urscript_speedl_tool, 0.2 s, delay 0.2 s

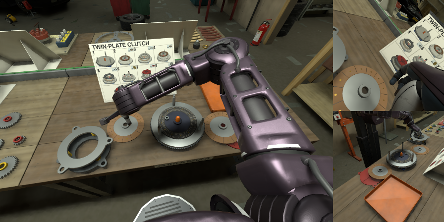R -164 443 318, -1 100 0, -51 0 86, 42, tips 13 0 101, 13 73 99, 5 37 63, -9 34 56, -18 33 50. Base. Head -13 52. Camera 1431, 0 79 62, 100 0 0

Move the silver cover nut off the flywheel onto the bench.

speedl(in_tool([-0.188, -0.053, -0.004, 0.00, 0.00, 0.00]), a=5)
rq_move(196)
set_thumb([0.006, 0.030, 0.001])
set_index([0.001, -0.008, 0.002])
set_middle([0.000, 0.000, 0.000])
set_ring([0.000, 0.000, 0.000])
set_little([0.000, 0.000, 0.000])
set_base([0.000, 0.000, 0.00])
set_head([0.00, 0.00])
